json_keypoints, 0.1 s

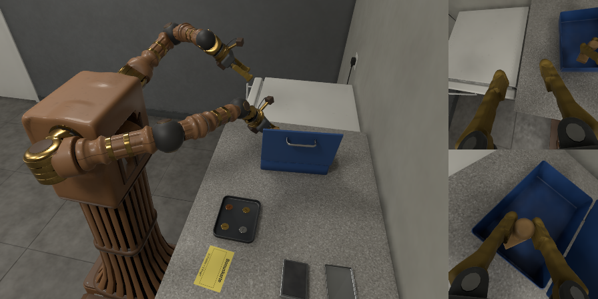R 621 232 112, 63 41 -66, 54 -84 0, 20. L 472 386 267, 70 24 -67, 32 -95 -1, 50. Camera 655 -760 814, -18 76 -63, 97 23 -1
{"right": {"points": [545.4, 183.4, 191.8, 609.9, 249.1, 112.3, 631.4, 215.7, 112.2]}, "left": {"points": [387.5, 357.0, 347.4, 483.4, 352.9, 267.3, 460.8, 419.4, 267.6]}}

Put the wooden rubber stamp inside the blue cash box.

{"right": {"points": [548.8, 180.5, 150.1, 618.2, 238.6, 70.8, 629.2, 221.9, 70.7]}, "left": {"points": [387.7, 356.8, 347.5, 483.5, 352.7, 267.3, 461.0, 419.2, 267.7]}}
